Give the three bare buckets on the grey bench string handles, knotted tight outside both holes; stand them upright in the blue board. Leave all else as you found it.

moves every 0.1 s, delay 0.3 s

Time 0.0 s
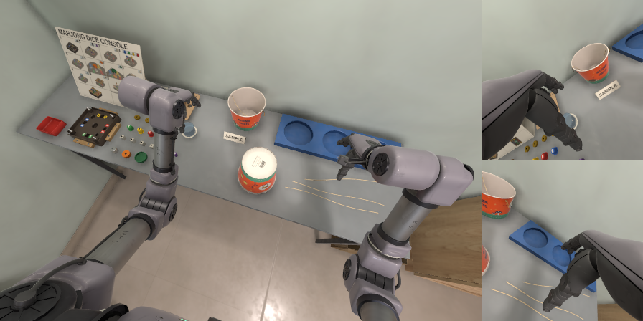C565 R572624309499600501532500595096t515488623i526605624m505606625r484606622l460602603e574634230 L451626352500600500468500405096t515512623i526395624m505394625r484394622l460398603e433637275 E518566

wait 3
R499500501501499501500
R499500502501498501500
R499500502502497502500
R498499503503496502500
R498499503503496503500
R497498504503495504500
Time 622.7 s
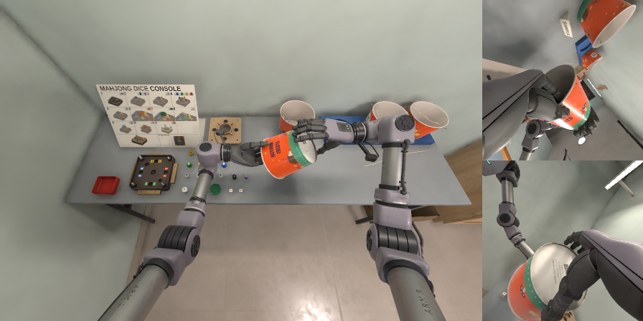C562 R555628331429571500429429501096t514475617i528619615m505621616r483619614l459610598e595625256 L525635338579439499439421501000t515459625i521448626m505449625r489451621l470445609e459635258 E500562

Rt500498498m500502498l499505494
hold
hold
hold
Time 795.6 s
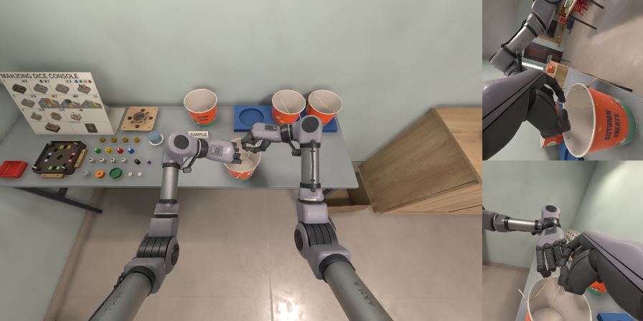C562 R505638337444581483419450530000t514542608i521548609m505545563r488543556l472540551e550630262 L492652338535581547408520534004t515467609i522440610m505457574r489460566l473462560e444638253 E500562

L502501500502501497500
L505502501505501494500
L511503502510502489500
L516504503513503485500
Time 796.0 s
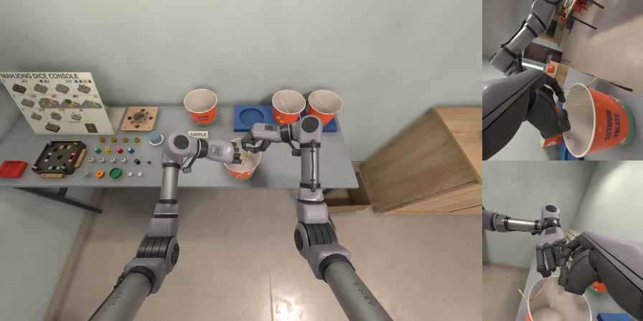C562 R505638337444581483419450530000t514542608i521548609m505545563r488543556l472540551e550630262 L492652338535581548408520534004t515467609i522440610m505457574r489460566l473462560e444638252 E500562

L518506505513503484500
L517507506512503486500
L513507507508501492500
L510506507504500496500
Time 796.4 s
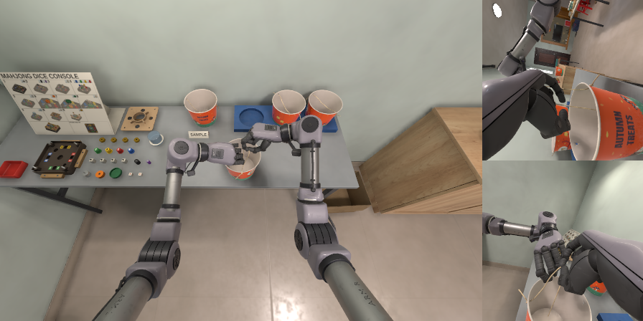C562 R505638337444581483419450530000t514542608i521548609m505545563r488543556l472540551e550630262 L497652339547568556413528540004t515467609i522440610m505457574r489460566l473462560e445640249 E500562

L507504506
L504504504
L501502502
hold
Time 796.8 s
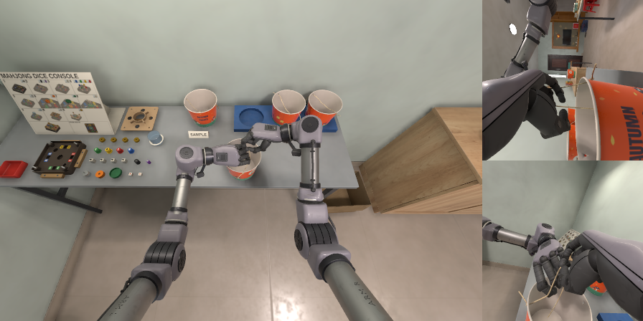C562 R505638337444581483419450530000t514542608i521548609m505545563r488543556l472540551e550630262 L503654342557554562418535546004t515467609i522440610m505457574r489460566l473462560e449640249 E500562

hold
hold
hold
hold
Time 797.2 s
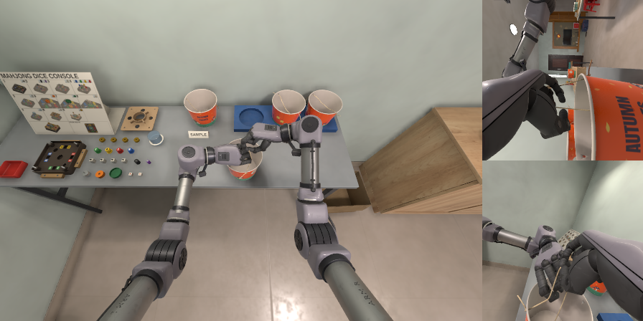C562 R505638337444581483419450530000t514542608i521548609m505545563r488543556l472540551e550630262 L504655343557554562418535546004t515467609i522440610m505457574r489460566l473462560e449639250 E500562

hold
hold
hold
hold
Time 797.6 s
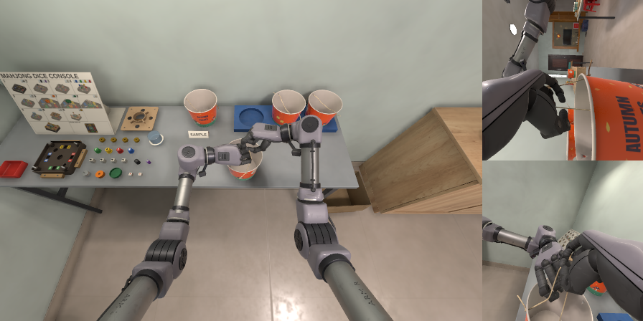C562 R505638337444581483419450530000t514542608i521548609m505545563r488543556l472540551e550630262 L504655343557554562418535546004t515467609i522440610m505457574r489460566l473462560e449639250 E500562

L500500500496501499500
L500499501492501497500
L499498502485502495500
L498498502479503493500
